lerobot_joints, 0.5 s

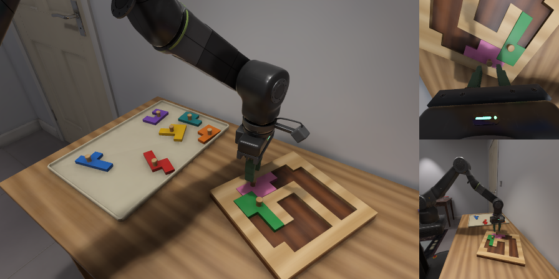R joints 21 60 67 1 53 70, 604 -275 74, 0 1 -100, -100 2 0, 32. Torso joints 478. Base. Camera 151 -397 513, 71 37 -60, 45 -89 -2
{"j1.pos": 20.9, "j2.pos": 60.2, "j3.pos": 66.8, "j4.pos": 0.8, "j5.pos": 52.9, "j6.pos": 70.0, "grip.pos": 29, "t1.pos": 478.4, "forward.pos": 0.0, "left.pos": 0.0, "turn_left.pos": 0.0}

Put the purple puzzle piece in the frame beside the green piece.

{"j1.pos": 10.8, "j2.pos": 60.4, "j3.pos": 65.9, "j4.pos": 0.7, "j5.pos": 53.9, "j6.pos": 61.6, "grip.pos": 29, "t1.pos": 478.4, "forward.pos": 0.0, "left.pos": 0.0, "turn_left.pos": 0.0}
